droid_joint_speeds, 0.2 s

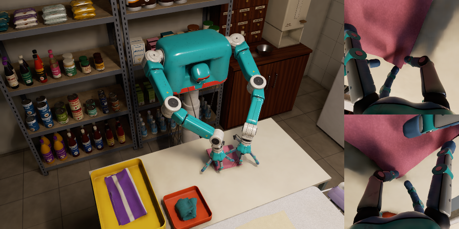R joints 66 14 -82 48 73 -60 53, 551 -77 27, 14 6 -99, 99 -4 14, 21, tips 0 -17 123, 92 0 112, 0 17 123, -97 0 108. L joints 67 13 -81 42 82 -55 4, 559 63 28, 11 -18 -98, -78 60 -20, 20, tips 0 17 123, 96 0 108, 0 -17 123, -96 0 108. Torso joints 575. Base. Camera 1444 -677 1307, -72 26 -64, 36 93 -2

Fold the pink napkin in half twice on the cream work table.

[-0.01, 0.03, -0.03, 0.03, -0.18, 0.18, 0.11, 0.84, 0.000, 0.000, 0.000, 0.000, 0.000, 0.000, 0.000, 0.000, 0.000, 0.000, 0.000, 0.000, -0.03, -0.04, 0.09, -0.18, 0.00, 0.19, -0.19, 0.84, 0.000, 0.000, 0.000, 0.000, 0.000, 0.000, 0.000, 0.000, 0.000, 0.000, 0.000, 0.000, 0.000, 0.000, 0.000, 0.00]
